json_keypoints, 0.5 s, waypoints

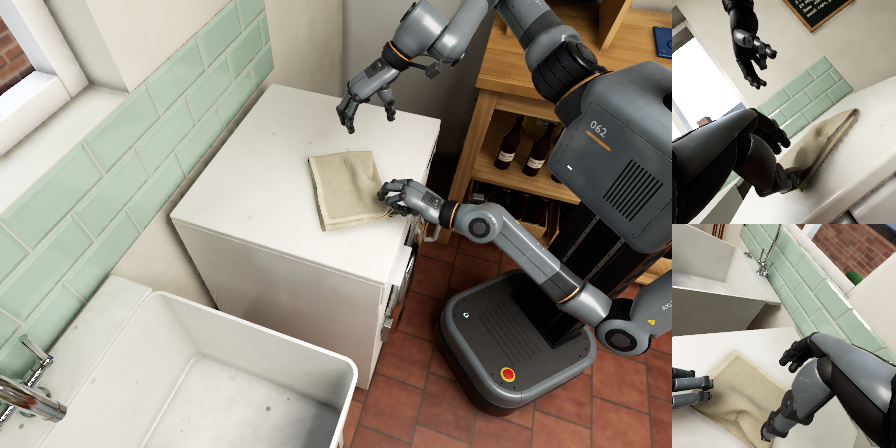R 469 -353 225, -1 -1 -100, 98 -18 -1, 79, tips 13 -9 123, 27 86 125, 6 86 125, -13 42 61. L 448 -247 52, 41 -56 -72, -43 58 -69, 38, tips 17 -19 124, 26 -74 125, 6 -74 125, -13 -40 67. Camera 832 294 825, -24 -56 -80, -91 42 -2
{"right": {"points": [470.6, -352.2, 344.5, 420.9, -343.9, 225.0, 517.8, -361.9, 224.1], "thumb": [13.1, -8.9, 122.5], "index": [27.1, 86.1, 125.3], "middle": [5.6, 86.1, 124.9], "ring": [-13.3, 41.5, 61.4]}, "left": {"points": [398.7, -179.2, 137.9, 435.3, -229.9, 31.5, 459.9, -263.4, 71.6], "thumb": [17.0, -19.5, 123.8], "index": [26.0, -73.7, 124.6], "middle": [5.6, -73.9, 124.7], "ring": [-13.1, -40.1, 66.8]}}

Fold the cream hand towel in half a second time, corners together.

{"right": {"points": [470.7, -352.4, 344.4, 420.9, -344.0, 224.9, 517.9, -362.1, 224.0], "thumb": [13.2, -9.0, 122.5], "index": [27.3, 86.3, 125.3], "middle": [5.6, 86.2, 124.9], "ring": [-13.2, 40.7, 61.5]}, "left": {"points": [405.1, -188.5, 137.8, 441.7, -239.2, 31.3, 466.3, -272.8, 71.4], "thumb": [16.6, -19.2, 124.0], "index": [26.5, -73.5, 124.6], "middle": [5.6, -73.7, 124.6], "ring": [-13.3, -40.0, 66.9]}}
